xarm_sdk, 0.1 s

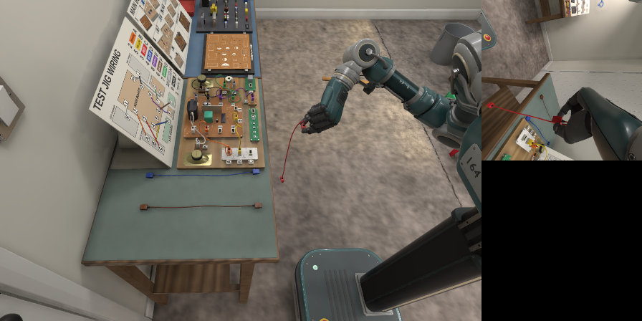R 284 -304 961, 71 0 -71, 0 100 0, 4, tips 15 32 124, 16 58 125, 7 45 63, -10 43 56, -22 42 51. Base. Camera 482 216 1550, -3 -57 -82, -100 2 1
arm.set_servo_cartesian([283.8, -304.5, 960.7, 180.0, 45.1, -179.8])
arm.set_gripper_position(35)
arm.move_thumb(15.0, 32.4, 124.2)
arm.move_index(15.8, 58.0, 125.3)
arm.move_middle(6.9, 44.8, 62.6)
arm.move_ring(-9.9, 43.0, 55.8)
arm.move_little(-21.7, 41.9, 50.7)
base.move(0.0, 0.0, 0.0)

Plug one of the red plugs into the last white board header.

arm.set_servo_cartesian([285.9, -303.5, 958.6, 180.0, 45.1, -179.8])
arm.set_gripper_position(0)
arm.move_thumb(15.9, 46.3, 119.9)
arm.move_index(17.8, 45.0, 120.7)
arm.move_middle(6.9, 44.8, 62.4)
arm.move_ring(-10.0, 43.3, 55.6)
arm.move_little(-21.4, 41.9, 50.7)
base.move(0.0, 0.1, 0.0)
